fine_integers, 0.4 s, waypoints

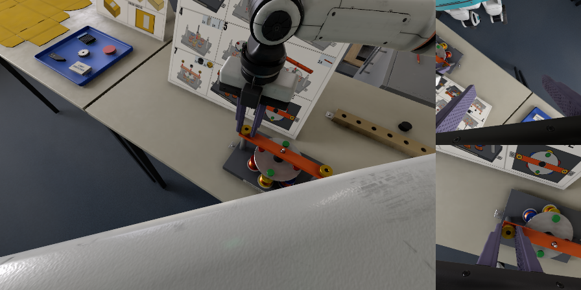R 384 -148 115, 0 0 -100, -60 -80 0, 24. L 398 190 483, 0 0 -100, 0 100 0, 128. Base. Head -14 60. Camera 135 -16 507, 49 -12 -87, -24 -97 0
38369,-14787,11463,-29770,9981,57,2430,39754,18956,48316,34,-31414,24,12800,0,0,0,-2374,10472

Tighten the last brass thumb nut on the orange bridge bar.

38382,-14694,11459,-22721,21655,38,41,39700,19008,48403,30,-31418,19,12800,9,-9,4,-2277,10412
